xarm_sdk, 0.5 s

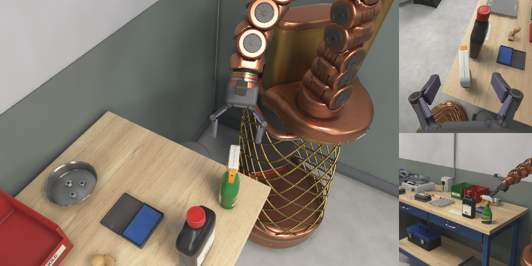R 301 -440 1139, 64 -30 -71, -42 -91 1, 96. Camera 718 -638 1706, -62 16 -77, 26 97 0
arm.set_servo_cartesian([301.2, -439.9, 1138.6, 179.5, -45.1, -24.7])
arm.set_gripper_position(846)

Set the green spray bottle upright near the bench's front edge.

arm.set_servo_cartesian([260.9, -419.5, 1184.2, 179.9, -44.9, -24.8])
